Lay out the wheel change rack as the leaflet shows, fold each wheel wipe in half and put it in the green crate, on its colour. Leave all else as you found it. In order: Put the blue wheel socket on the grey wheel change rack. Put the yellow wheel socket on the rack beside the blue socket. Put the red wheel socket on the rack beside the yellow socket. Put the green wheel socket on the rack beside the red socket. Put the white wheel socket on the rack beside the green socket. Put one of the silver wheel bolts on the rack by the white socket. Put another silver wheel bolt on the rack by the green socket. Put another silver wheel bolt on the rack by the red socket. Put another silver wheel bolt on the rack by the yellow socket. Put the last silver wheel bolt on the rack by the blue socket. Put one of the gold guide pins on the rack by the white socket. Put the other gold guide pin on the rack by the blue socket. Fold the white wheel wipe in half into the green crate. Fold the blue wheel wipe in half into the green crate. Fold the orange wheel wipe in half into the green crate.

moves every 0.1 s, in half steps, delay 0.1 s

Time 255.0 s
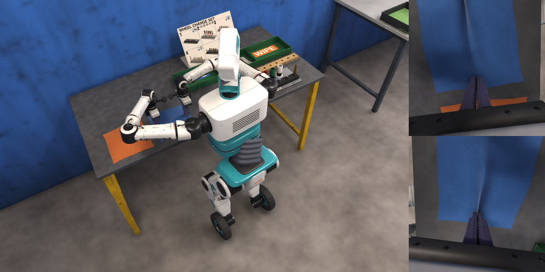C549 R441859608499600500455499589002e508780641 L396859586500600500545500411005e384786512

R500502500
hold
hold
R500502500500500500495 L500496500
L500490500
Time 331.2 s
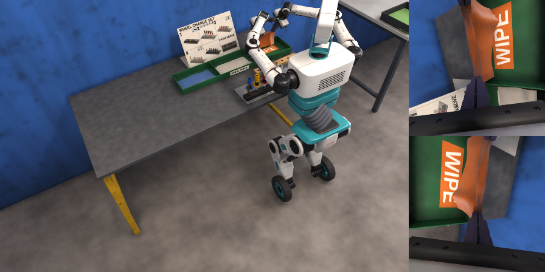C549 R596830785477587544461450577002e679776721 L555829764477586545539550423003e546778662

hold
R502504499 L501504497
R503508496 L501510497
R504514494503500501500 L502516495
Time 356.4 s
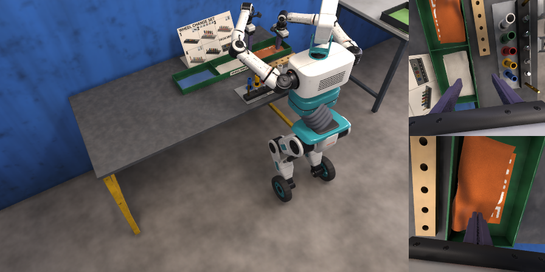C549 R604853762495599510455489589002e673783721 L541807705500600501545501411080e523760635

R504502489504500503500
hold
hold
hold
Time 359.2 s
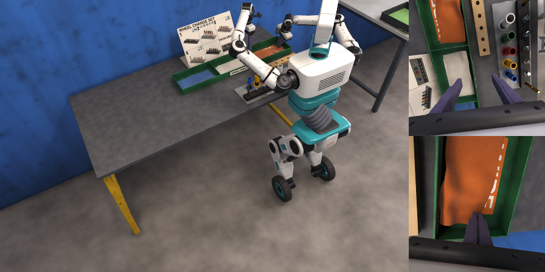C549 R607855771486595527457470585002e685785723 L541807705500600501545501411080e523760635

R504502496
R504502491
R505502488
R505502488
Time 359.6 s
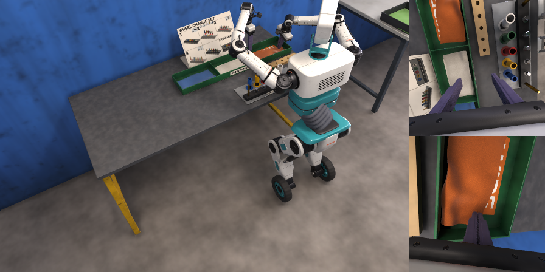C549 R608856770486595527457470585002e686785723 L541807705500600501545501411080e523760635

R505502488
R507502487
R507502487
R508502489
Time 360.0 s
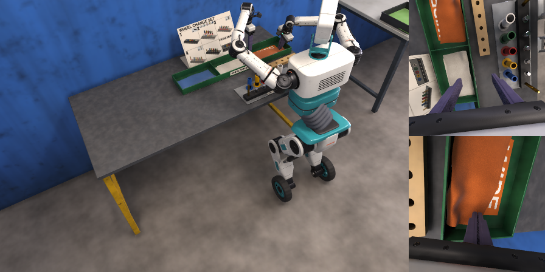C549 R609856767486595527457470585002e688784723 L541807705500600501545501411080e523760635

R505504488
R504504491
R503504492
hold
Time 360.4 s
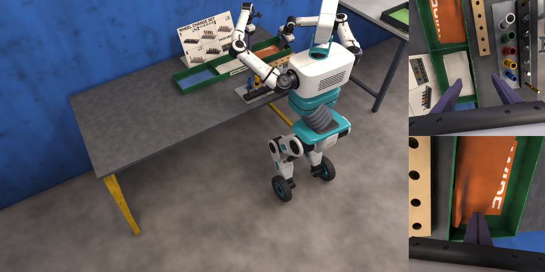C549 R610856765486595527457469585002e690784723 L541807705500600501545501411080e523760635

hold
R502504499
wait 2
R503504496
R504504491
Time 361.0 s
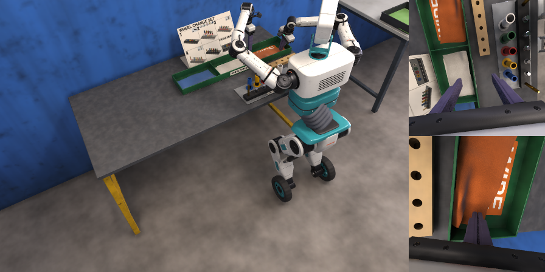C549 R610856765486595527457469585002e691784723 L541807705500600501545501411080e523760635

R507504487
R507506487
R505506488
R504506491
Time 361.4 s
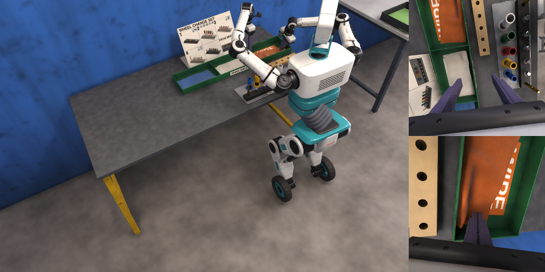C549 R611856762486595527457469585001e692784723 L541807705500600501545501411080e523760635

R504506494
hold
hold
R502500499
R503494501
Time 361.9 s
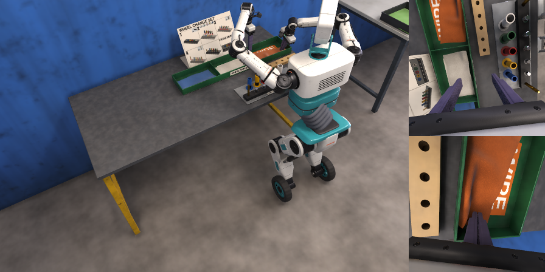C549 R612856762486595527457469585002e693784723 L541807705500600501545501411080e523760635

R498486505
R496480511
R493486517
R492492524
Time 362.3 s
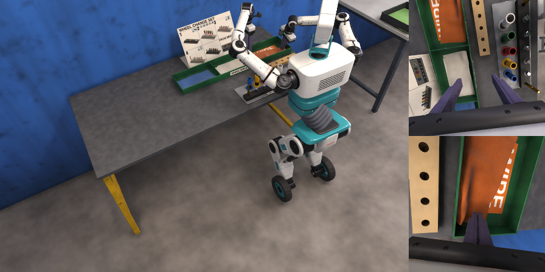C549 R612853763486595527457470585002e693783723 L541807705500600501545501411080e523760635

R492498529
R495500530
R496502527
R493506522
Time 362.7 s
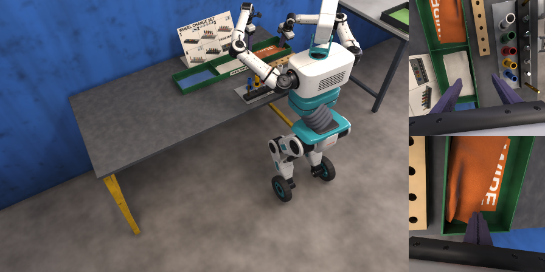C549 R610853770487595527457470585002e689783723 L541807705500600501545501411080e523760635

R496508513
R498506505
R499504503
hold
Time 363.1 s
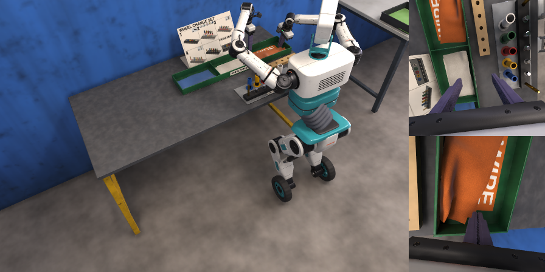C549 R609854772487595527457470585002e687784723 L541807705500600501545501411080e523760635

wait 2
R499502498
R498506496
R497510495
R498508496
